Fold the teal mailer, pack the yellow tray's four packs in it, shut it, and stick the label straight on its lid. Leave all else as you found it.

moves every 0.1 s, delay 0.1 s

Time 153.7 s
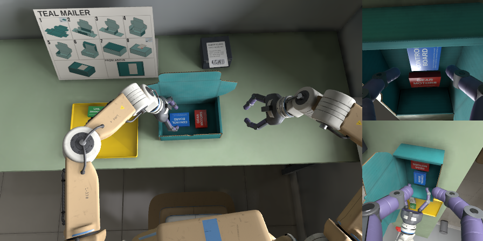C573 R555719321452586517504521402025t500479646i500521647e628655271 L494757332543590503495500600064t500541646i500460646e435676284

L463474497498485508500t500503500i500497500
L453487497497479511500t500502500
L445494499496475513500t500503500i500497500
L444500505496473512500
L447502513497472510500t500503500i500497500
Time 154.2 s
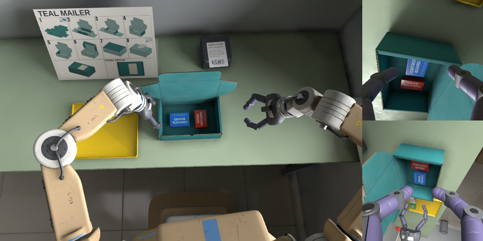C573 R555719321452586517504521402025t500479646i500521647e628655271 L474745331527596510465500594070t500544646i500457646e424666279

L452504525498472507500
L456505533499472504500t500503500i500497500
L456506530502472502500
L453505520505472500500t500503500i500497500
L450504501509473497500
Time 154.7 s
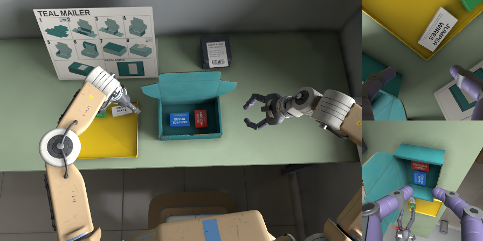C573 R555719322452586517504521402025t500479646i500521647e628655271 L448748344511598516424498565077t500548646i500454646e426669281

L449504485513473495500t500503500i500497500e430508468
L453506475516475494500
L460509469518477493500t500502500i500497500
L464512466519478493500
L470512468519481493500
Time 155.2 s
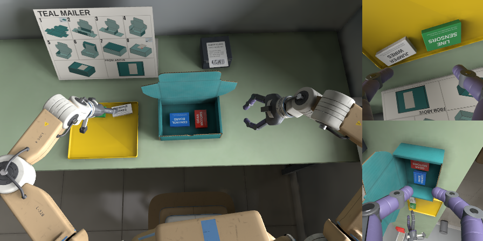C573 R554718321452586517504521402025t500479646i500521647e628655271 L425751340506592539404495526083t500551646i500451646e393675262

L482508478513488495500
L494502490
hold
hold
L501498499500500500500
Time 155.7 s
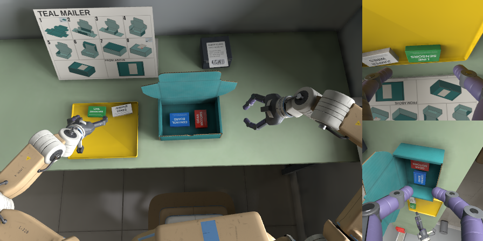C573 R554719322452586517504521402025t500479646i500521647e628655271 L414755329502581559400500503086t500552646i500449646e382682246

hold
L500505504
L500519514500499501500
L500527519t500499500i500501500
L501525518
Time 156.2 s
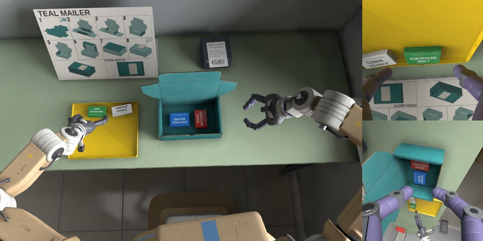C573 R554718321452586517504521402025t500479646i500521647e628655271 L414759332501581559400500502086t500552646i500449646e383683248

L501519514t500498500i500502500
L501514510
L501509506
L501503502
L500500500
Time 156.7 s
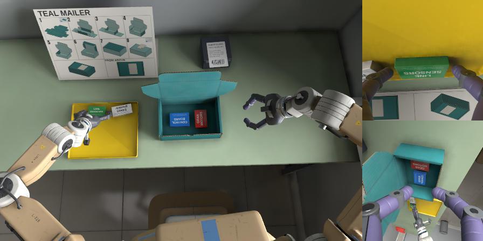C573 R554719321452586517504521402025t500479646i500521647e628655271 L414769340501581559400500502082t500550646i500451646e387688255

hold
Lt500490500i500511500
hold
Lt500491500i500506500
Lt500506500
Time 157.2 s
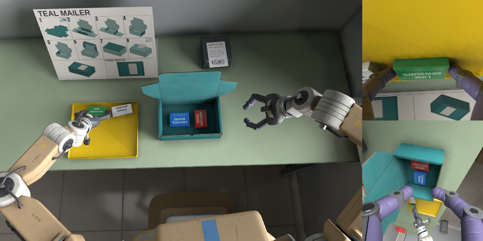C573 R554718321452586517504521402025t500479646i500521647e628655271 L414770340501581559400500502073t500545646i500455646e388689255

Lt500502500i500508500
Lt500495499i500517498
Lt500486498i500523496
Lt500486499
L501496499t500484498i500521496
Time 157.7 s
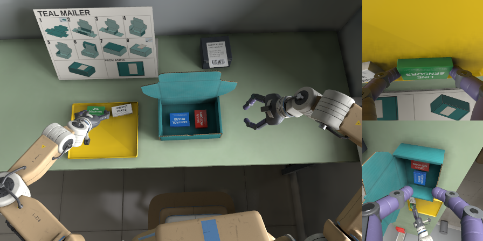C573 R554719321452586517504521402025t500479646i500521647e628655271 L414770340501581559400499502065t500545646i500463646e388689255

L501491499e501495502
L501484497e499490500
L500476495
L500472493
L501471493
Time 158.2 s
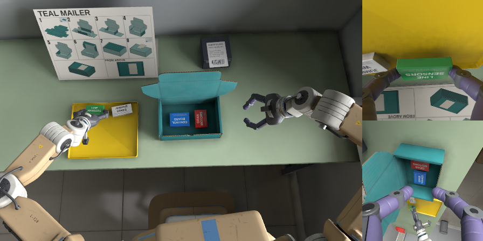C573 R554719322452586517504521402025t500479646i500521647e628655271 L414764339501581559400499502064t500543646i500463646e387685254

L500477495
L500488497
hold
L501498499
hold
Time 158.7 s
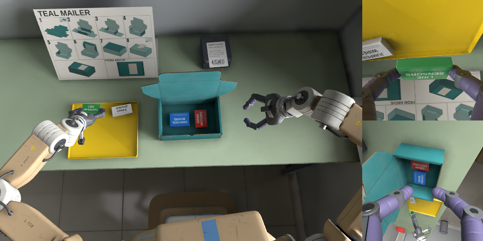C573 R554719322452586517504521402025t500479646i500521647e628655271 L414756337501581559400500502064t500543646i500463646e385681251

L511493504496504501500
L530485513487512503500
L546481519482519504500
L553483521481521505500
L554487516483522505500
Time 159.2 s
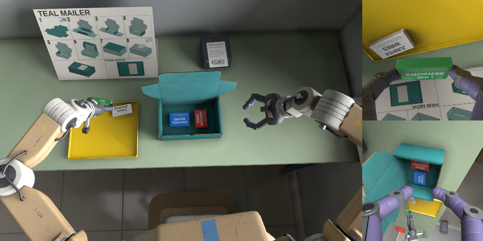C573 R554719322452586517504521402025t500479646i500521647e628655271 L427751343507590542402498522064t500543646i500463646e395677263

L554490508486523505500e572483538
L551492493489523504500e556488524
L544492477493523504500e530491510
L543493467496523502500e513492503
L544493466498523499500
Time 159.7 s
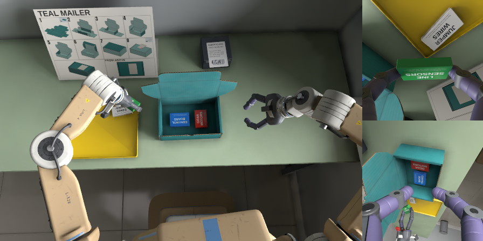C573 R555719322452586517504521402025t500479646i500521647e628655271 L454747340512598518420499560064t500543646i500463646e422669279

L547495473500523495500
L553497483502524491500
L557498492504523488500
L559498496505523486500
L559499498506523485500
